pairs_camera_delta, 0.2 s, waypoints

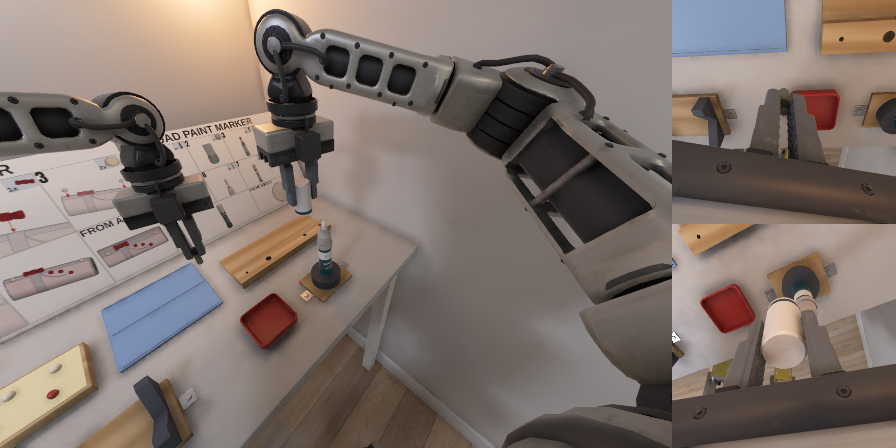R -61 -53 402, 0 79 61, 79 -37 48, 31. L -250 45 395, 7 85 52, 85 -32 41, 9. Base. Head -20 38. Camera 431, 0 -79 -62

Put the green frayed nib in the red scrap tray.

R: position x=+26 y=+11 z=-3 rotation rx=+0.0 ry=+0.0 rz=+0.1 grip=-10 | L: position x=+0 y=+0 z=+0 grip=-9 | base forward=+0 left=+0 turn_left=+0.0
